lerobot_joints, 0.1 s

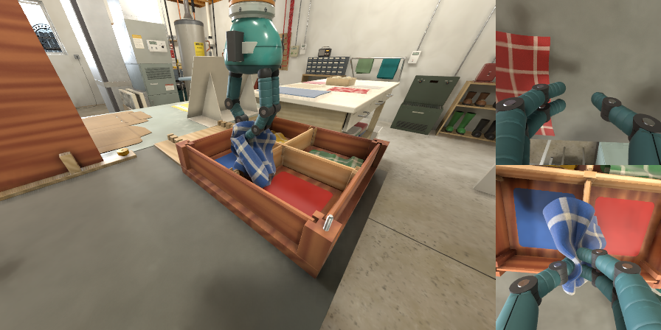R joints 73 82 -59 126 -88 86 52, 370 -270 146, 0 0 -100, -99 -16 0, 0, tips 0 -10 146, 12 6 147, -12 5 147. L joints 97 70 -92 123 -89 71 -106, 382 197 111, 0 0 -100, -100 -2 0, 30, tips 0 24 145, 12 -23 147, -12 -23 146. Torso joints 473. Base. Head -45 32. Camera 171 -63 247, 60 -60 -53, -71 -71 0
{"right_j1.pos": 72.6, "right_j2.pos": 81.6, "right_j3.pos": -59.4, "right_j4.pos": 125.7, "right_j5.pos": -88.1, "right_j6.pos": 86.3, "right_j7.pos": 51.7, "right_grip.pos": 0, "right_thumb_x.pos": 0.0, "right_thumb_y.pos": -10.1, "right_thumb_z.pos": 145.8, "right_index_x.pos": 11.5, "right_index_y.pos": 5.6, "right_index_z.pos": 146.9, "right_middle_x.pos": -11.5, "right_middle_y.pos": 5.5, "right_middle_z.pos": 146.9, "left_j1.pos": 97.2, "left_j2.pos": 70.0, "left_j3.pos": -92.0, "left_j4.pos": 122.9, "left_j5.pos": -88.8, "left_j6.pos": 71.2, "left_j7.pos": -106.4, "left_grip.pos": 24, "left_thumb_x.pos": 0.0, "left_thumb_y.pos": 24.2, "left_thumb_z.pos": 145.1, "left_index_x.pos": 11.5, "left_index_y.pos": -23.0, "left_index_z.pos": 146.5, "left_middle_x.pos": -11.5, "left_middle_y.pos": -22.6, "left_middle_z.pos": 146.3, "t1.pos": 473.4, "forward.pos": 0.0, "left.pos": 0.0, "turn_left.pos": 0.0, "pan.pos": -45.0, "tilt.pos": 32.0}

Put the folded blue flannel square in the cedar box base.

{"right_j1.pos": 72.2, "right_j2.pos": 79.0, "right_j3.pos": -60.4, "right_j4.pos": 122.1, "right_j5.pos": -90.1, "right_j6.pos": 85.9, "right_j7.pos": 50.3, "right_grip.pos": 0, "right_thumb_x.pos": 0.0, "right_thumb_y.pos": 11.1, "right_thumb_z.pos": 134.5, "right_index_x.pos": 11.5, "right_index_y.pos": -10.2, "right_index_z.pos": 139.2, "right_middle_x.pos": -11.5, "right_middle_y.pos": -10.4, "right_middle_z.pos": 138.7, "left_j1.pos": 97.2, "left_j2.pos": 70.0, "left_j3.pos": -92.0, "left_j4.pos": 122.9, "left_j5.pos": -88.8, "left_j6.pos": 71.2, "left_j7.pos": -106.4, "left_grip.pos": 24, "left_thumb_x.pos": 0.0, "left_thumb_y.pos": 24.4, "left_thumb_z.pos": 145.1, "left_index_x.pos": 11.5, "left_index_y.pos": -23.5, "left_index_z.pos": 146.7, "left_middle_x.pos": -11.5, "left_middle_y.pos": -22.7, "left_middle_z.pos": 146.2, "t1.pos": 473.3, "forward.pos": 0.1, "left.pos": 0.0, "turn_left.pos": 0.0, "pan.pos": -44.9, "tilt.pos": 32.0}
